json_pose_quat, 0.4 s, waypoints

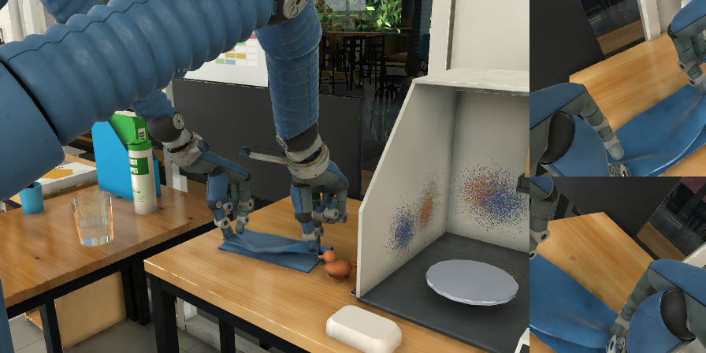R 835 -135 60, -5 -6 -100, 97 25 -6, 0, tips 27 62 197, 30 88 199, 11 72 101, -18 69 90. L 787 84 50, -6 -17 -98, -100 -1 6, 2, tips 27 -55 196, 29 -95 198, 11 -70 110, -19 -66 99. Camera -74 -804 585, 71 64 -31, 66 -75 -3
{"right": {"position": [0.835, -0.135, 0.060], "rotation": [0.000, 0.611, 0.790, -0.040], "gripper": 0.000, "thumb": [0.027, 0.062, 0.197], "index": [0.030, 0.088, 0.199], "middle": [0.011, 0.072, 0.101], "ring": [-0.018, 0.069, 0.090]}, "left": {"position": [0.787, 0.084, 0.050], "rotation": [0.083, 0.711, -0.698, 0.040], "gripper": 0.002, "thumb": [0.027, -0.055, 0.196], "index": [0.029, -0.095, 0.198], "middle": [0.011, -0.070, 0.110], "ring": [-0.019, -0.066, 0.099]}}

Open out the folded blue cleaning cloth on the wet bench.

{"right": {"position": [0.836, -0.135, 0.060], "rotation": [0.001, 0.609, 0.792, -0.039], "thumb": [0.029, 0.087, 0.188], "index": [0.034, 0.065, 0.189]}, "left": {"position": [0.784, 0.085, 0.048], "rotation": [0.085, 0.711, -0.697, 0.036], "gripper": 0.024, "thumb": [0.026, -0.040, 0.198], "index": [0.027, -0.109, 0.200], "middle": [0.011, -0.070, 0.119], "ring": [-0.019, -0.065, 0.106]}}
